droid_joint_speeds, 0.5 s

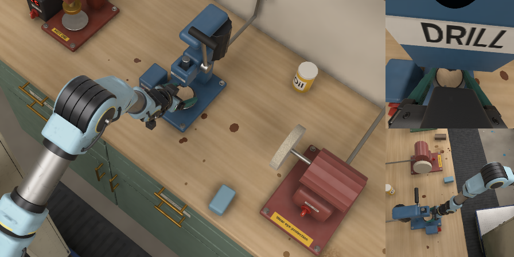R joints -2 52 3 100 13 -20 -11, 884 -91 926, 74 0 -67, -1 -100 -1, 69. Torso joints 747. Camera 192 -556 2298, 40 24 -89, 62 -79 6

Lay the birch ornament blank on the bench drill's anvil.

[0.00, 0.00, 0.00, 0.01, 0.00, 0.00, 0.00, 0.21, 0.000]
